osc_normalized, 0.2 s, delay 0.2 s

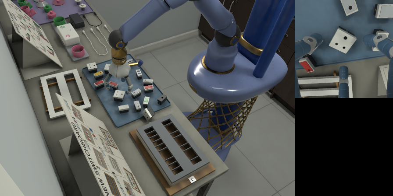R 553 -81 86, 0 0 -100, 66 75 -1, 71, tips 0 -46 147, 37 21 147, -37 21 147. Base. Camera 891 677 927, -36 -57 -74, -87 49 5

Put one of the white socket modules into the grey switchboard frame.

[0.002, -0.004, -0.017, 0.000, 0.000, 0.000, 0.05, 0.000, 0.013, -0.002, 0.007, 0.004, -0.002, -0.013, 0.005, 0.000, 0.000, 0.000, 0.000]
